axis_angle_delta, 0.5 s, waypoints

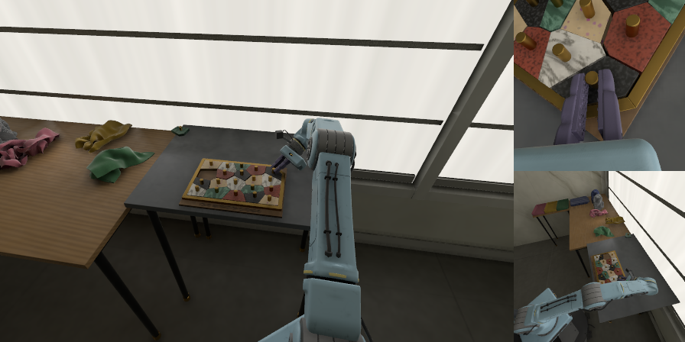R 611 -228 876, -6 85 -53, 100 7 0, 12. Base. Head -27 40. Camera 16 146 1447, 68 -35 -64, -45 -89 0

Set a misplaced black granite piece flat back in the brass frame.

position: 0.0 0.0 3.4; gripper: 0.7
base: 0.0 0.0 0.0
